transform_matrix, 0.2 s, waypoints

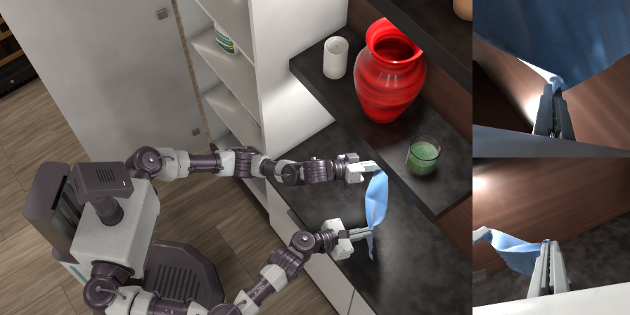R 788 121 330, 84 46 -28, 48 -88 0, 2. L 810 352 326, 92 35 -18, -39 75 -54, 2. Camera 685 -598 2037, -17 46 -87, 98 19 -9
right matrix: 0.251 0.480 0.841 0.788 0.135 -0.877 0.460 0.121 0.959 -0.002 -0.285 0.330; gripper: 0.002
left matrix: 0.055 -0.388 0.920 0.810 -0.564 0.748 0.349 0.352 -0.824 -0.539 -0.177 0.326; gripper: 0.002

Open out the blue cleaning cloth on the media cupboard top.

right matrix: 0.260 0.481 0.837 0.783 0.145 -0.877 0.459 0.118 0.955 0.002 -0.298 0.325; gripper: 0.000
left matrix: -0.049 -0.368 0.929 0.840 -0.411 0.855 0.317 0.345 -0.910 -0.366 -0.193 0.324; gripper: 0.000
